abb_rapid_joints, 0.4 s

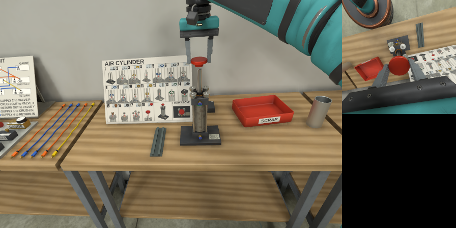R joints -15 -3 80 0 103 30, 580 139 329, 0 1 -100, 25 97 0, 53. Base. Camera -18 317 539, 83 -10 -56, -17 -98 -9
MoveAbsJ [-14.8,-3.4,80.2,0.3,103.0,29.6], vmax, fine, tool0;
g_MoveTo 52.6;
Set_base [0.0,0.0,0.0];

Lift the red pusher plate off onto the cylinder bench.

MoveAbsJ [-14.8,-2.6,77.0,0.3,105.4,29.7], vmax, fine, tool0;
g_MoveTo 42.6;
